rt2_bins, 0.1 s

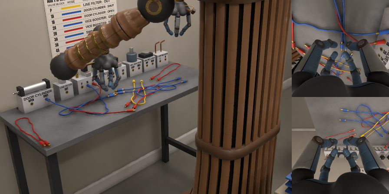R 570 -368 274, 11 1 -99, 70 71 8, 33, tips 0 -26 178, 26 0 179, 0 26 179, -26 0 179. L 629 90 69, -1 -4 -100, 84 55 -3, 34, tips 0 27 179, 26 0 179, 0 -26 179, -26 0 179. Base. Camera -836 1109 766, 69 -60 -40, -67 -74 -4

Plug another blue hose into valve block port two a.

0 128 128 128 128 128 128 212 128 128 128 128 128 128 128 128 128 128 128 128 128 130 120 131 129 127 211 128 128 128 128 128 128 128 128 128 128 128 128 128 128 128
